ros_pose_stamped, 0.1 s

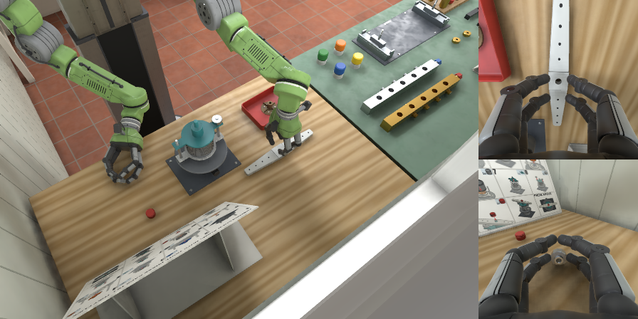R 435 -238 40, 75 -63 -22, -64 -77 0, 0, tips 19 -9 143, 18 7 142, -18 20 146, -18 -20 146. L 624 216 52, 0 0 -100, 100 1 0, 26, tips 18 21 147, 18 -21 147, -18 -21 147, -18 20 147. Base. Camera 1019 -218 901, -43 30 -85, 58 82 0
right_pose: {position: {x: 0.4350, y: -0.2384, z: 0.0400}, orientation: {x: 0.734, y: -0.268, z: 0.586, w: 0.214}}
right_gripper: {position: 0.0000}
right_thumb: {thumb_x: 0.0186, thumb_y: -0.0086, thumb_z: 0.1432}
right_index: {index_x: 0.0184, index_y: 0.0071, index_z: 0.1419}
right_middle: {middle_x: -0.0184, middle_y: 0.0204, middle_z: 0.1460}
right_ring: {ring_x: -0.0184, ring_y: -0.0200, ring_z: 0.1462}
left_pose: {position: {x: 0.6237, y: 0.2165, z: 0.0515}, orientation: {x: 0.705, y: 0.709, z: 0.000, w: 0.001}}
left_gripper: {position: 0.0255}
left_thumb: {thumb_x: 0.0182, thumb_y: 0.0207, thumb_z: 0.1470}
left_index: {index_x: 0.0184, index_y: -0.0209, index_z: 0.1469}
left_middle: {middle_x: -0.0184, middle_y: -0.0205, middle_z: 0.1466}
left_ring: {ring_x: -0.0184, ring_y: 0.0203, ring_z: 0.1468}
base: {forward: 0.0000, left: 0.0000, turn_left: 0.000}

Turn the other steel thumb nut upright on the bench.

right_pose: {position: {x: 0.4341, y: -0.2384, z: 0.0369}, orientation: {x: 0.721, y: -0.264, z: 0.602, w: 0.219}}
right_thumb: {thumb_x: 0.0186, thumb_y: -0.0082, thumb_z: 0.1427}
right_index: {index_x: 0.0184, index_y: 0.0064, index_z: 0.1414}
right_middle: {middle_x: -0.0184, middle_y: 0.0075, middle_z: 0.1418}
right_ring: {ring_x: -0.0184, ring_y: -0.0063, ring_z: 0.1418}
left_pose: {position: {x: 0.6236, y: 0.2164, z: 0.0517}, orientation: {x: 0.705, y: 0.709, z: 0.000, w: 0.001}}
left_thumb: {thumb_x: 0.0185, thumb_y: 0.0202, thumb_z: 0.1471}
left_index: {index_x: 0.0184, index_y: -0.0212, index_z: 0.1467}
left_ring: {ring_x: -0.0184, ring_y: 0.0202, ring_z: 0.1469}
